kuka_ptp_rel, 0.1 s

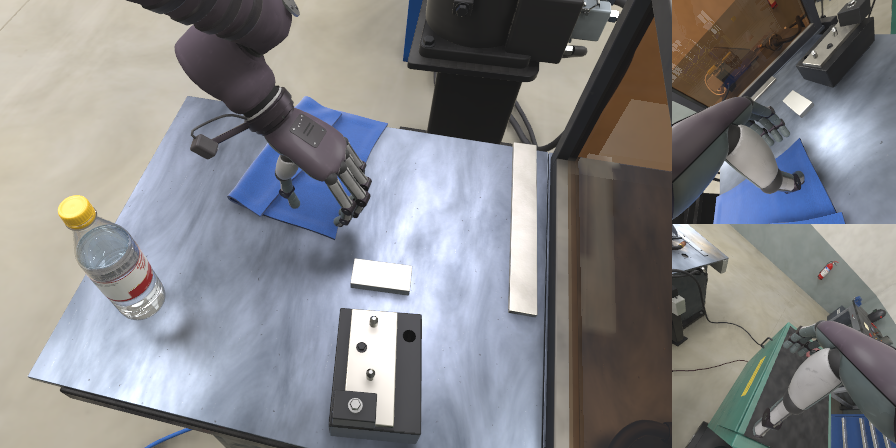R joints 2 -15 7 114 -24 46 9, 475 -326 465, 0 0 -100, 100 0 0, 114, tips 15 -24 137, 21 109 141, 4 109 141, -13 110 136, -28 111 118. L joints 43 41 -33 82 69 55 -121, 378 656 41, 5 -1 -100, -98 19 -5, 56, tips 15 -6 140, 21 -78 140, 4 -78 141, -13 -78 136, -27 -80 121. Torso joints 505. Camera 518 250 639, -15 54 -83, 97 23 -2

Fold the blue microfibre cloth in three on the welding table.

L: PTP_REL {A1 0.36, A2 0.55, A3 0.27, A4 -0.14, A5 0.36, A6 -0.22, A7 -0.10}
L: GRIP(56.5)
